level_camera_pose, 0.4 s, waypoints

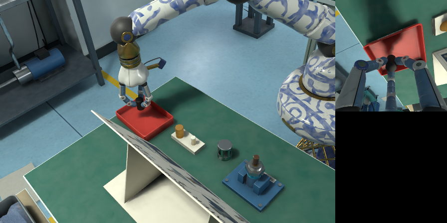R -157 694 776, 0 100 0, -18 0 -98, 19, tips 0 -17 146, 15 9 145, -15 9 146. Camera 1616, -7 69 72, 100 10 0
R461673444500600500482500402019t500500500i500500500m500500500

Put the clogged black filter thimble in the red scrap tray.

R462681444500600500482500402004t500510496i486492492m515493493
